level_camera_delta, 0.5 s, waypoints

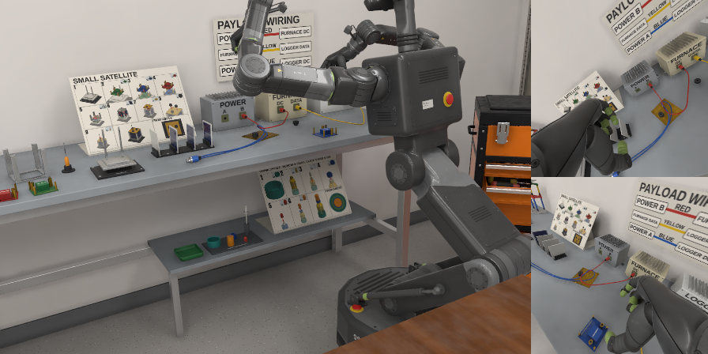R 233 338 2047, -28 91 -30, -73 0 68, 45, tips 14 6 121, 15 88 122, 6 43 74, -10 40 66, -21 39 59. L -66 229 1859, 0 100 0, 59 0 -81, 18, tips 17 -24 107, 17 -70 108, 6 -43 74, -10 -40 66, -22 -39 60. Base. Camera 1341, -1 33 94, 100 4 0

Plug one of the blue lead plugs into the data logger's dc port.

R499500499500500500501t500500500m500500500r500500500l499501499 L499500499500500500501t500501500m501500500r500500500l500500500 B499585487
